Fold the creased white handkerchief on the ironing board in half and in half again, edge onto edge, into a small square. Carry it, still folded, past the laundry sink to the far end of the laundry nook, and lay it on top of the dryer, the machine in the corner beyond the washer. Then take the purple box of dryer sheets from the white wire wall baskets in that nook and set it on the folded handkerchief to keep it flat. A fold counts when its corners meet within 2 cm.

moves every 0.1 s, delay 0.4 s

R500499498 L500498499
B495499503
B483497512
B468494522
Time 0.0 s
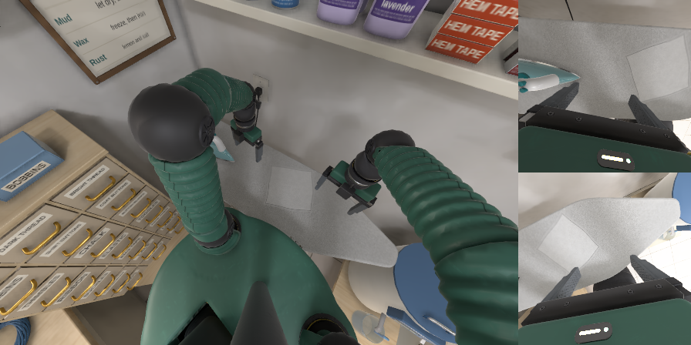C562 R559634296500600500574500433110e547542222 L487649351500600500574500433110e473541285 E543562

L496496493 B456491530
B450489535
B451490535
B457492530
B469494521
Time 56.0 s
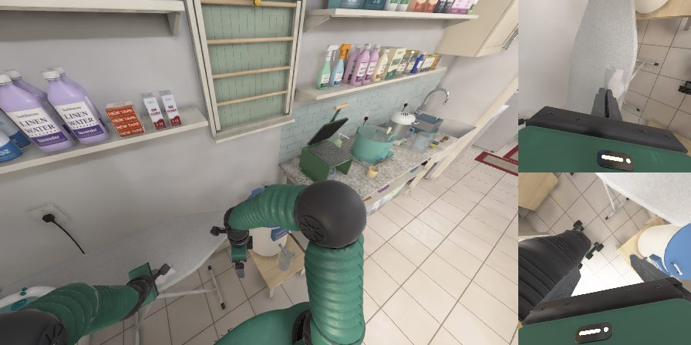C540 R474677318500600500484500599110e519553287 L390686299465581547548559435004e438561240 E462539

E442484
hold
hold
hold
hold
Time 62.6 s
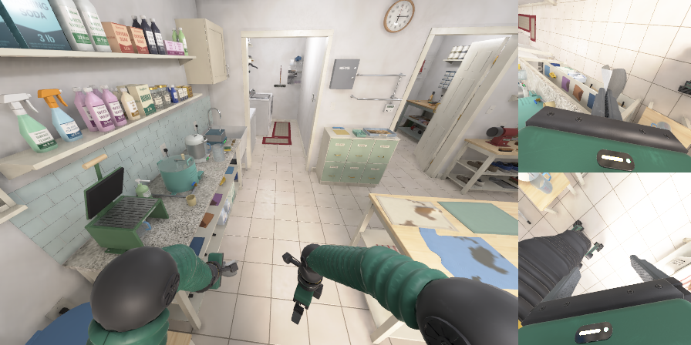C533 R535680314499600500548500588110e550555262 L458689350502581559498559419003e457564274 E500533

B502499499
B505500500
B508500500
B512500500
B517500500
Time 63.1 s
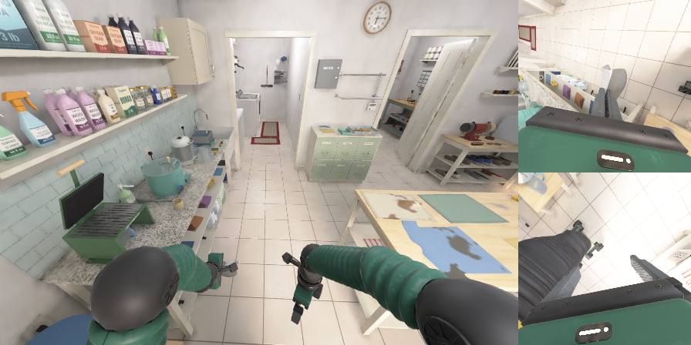C533 R535680314500600500548500588110e551555262 L458689351502581559498559419003e459564275 E500533

B521499500
B524499499
B528499499
B532499499
B535499499
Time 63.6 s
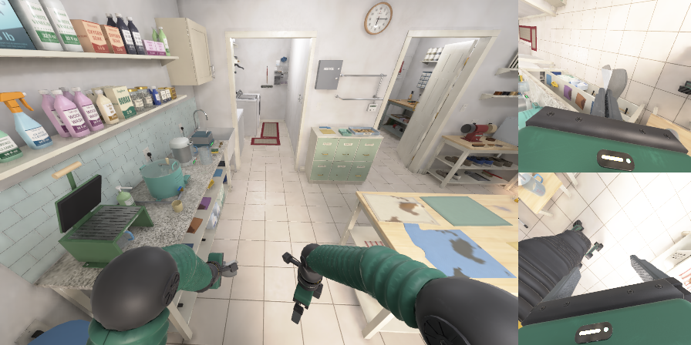C533 R536680314500600500548500588110e552555261 L459689351502581559498559419003e459564275 E500533

B538499499
B542498499
B546498499
B549498498
B551498498
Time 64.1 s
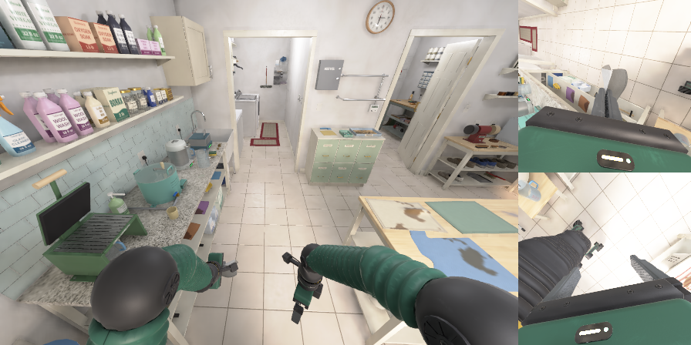C533 R536680314500600500548500588110e552555260 L459689351502581559498559419003e459564273 E500533

B554498499
B557498499
B559498498
B561498498
B564498498
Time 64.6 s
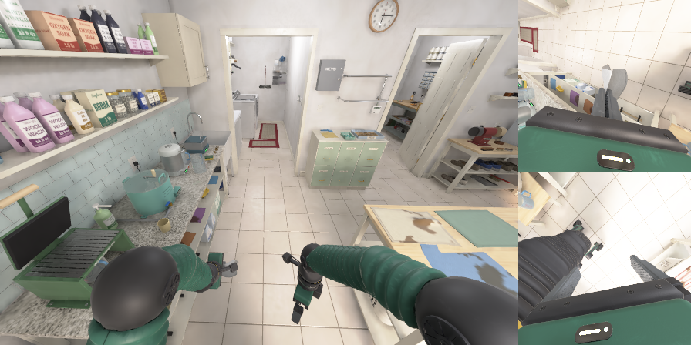C533 R536680314500600500548500588110e552555259 L459689351502581559498559419003e459564272 E500533

B566497498
B568497498
B569497498
B570498498
B572498498
